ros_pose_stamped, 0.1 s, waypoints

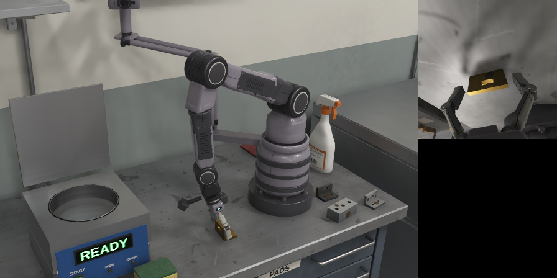R 237 -136 24, -16 21 -96, -78 -62 0, 81. Camera 1498 133 919, -88 -21 -43, -24 97 1
pose: {position: {x: 0.2368, y: -0.1356, z: 0.0238}, orientation: {x: -0.893, y: 0.429, z: 0.120, w: 0.058}}
gripper: {position: 0.0808}

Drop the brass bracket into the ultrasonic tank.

pose: {position: {x: 0.2372, y: -0.1357, z: 0.0239}, orientation: {x: -0.894, y: 0.427, z: 0.119, w: 0.058}}
gripper: {position: 0.0805}
